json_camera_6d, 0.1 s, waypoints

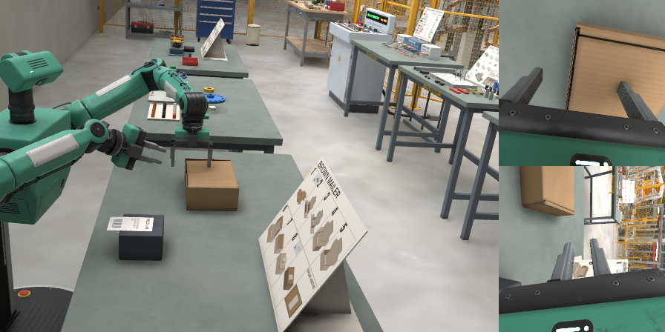R -250 -31 1502, 73 21 65, 39 -91 -14, 24. L -197 -10 1825, -8 93 36, 99 3 14, 110. Base. Camera 760, 8 -93 -36
{"right": {"position": [-0.250, -0.031, 1.502], "rotation": [-0.561, -0.356, 0.747, 0.391, -0.910, -0.141], "gripper": 0.024}, "left": {"position": [-0.197, -0.010, 1.825], "rotation": [-0.119, -0.369, 0.922, 0.990, 0.028, 0.139], "gripper": 0.110}, "base": [0.000, 0.000, 0.000]}

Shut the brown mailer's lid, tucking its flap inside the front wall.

{"right": {"position": [-0.250, -0.030, 1.503], "rotation": [-0.561, -0.355, 0.748, 0.392, -0.910, -0.137], "gripper": 0.024}, "left": {"position": [-0.206, -0.005, 1.826], "rotation": [-0.121, -0.371, 0.921, 0.989, 0.032, 0.143], "gripper": 0.110}, "base": [0.000, 0.000, 0.000]}
